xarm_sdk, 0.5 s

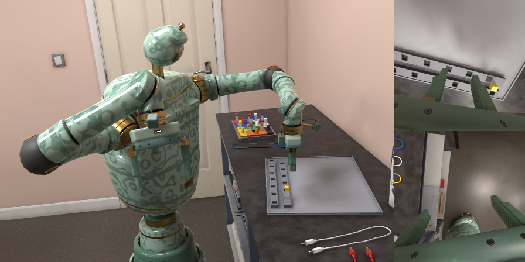R 368 -422 300, 23 -20 -95, -62 -78 1, 110. L 491 148 100, -2 1 -100, 40 -92 -1, 42. Base. Camera 887 -1104 702, -49 80 -33, 86 49 -9
right.set_servo_cartesian([367.5, -422.2, 300.5, 179.4, -17.8, -38.2])
right.set_gripper_position(850)
left.set_servo_cartesian([491.3, 148.0, 100.4, -179.4, 0.7, 23.7])
left.set_gripper_position(327)
base.move(0.0, 0.0, 0.0)

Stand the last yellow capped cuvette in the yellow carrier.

right.set_servo_cartesian([367.5, -422.2, 300.4, 179.5, -17.8, -38.1])
left.set_servo_cartesian([503.0, 63.0, 89.9, -180.3, 0.3, 21.6])
base.move(-0.1, 0.1, 0.0)
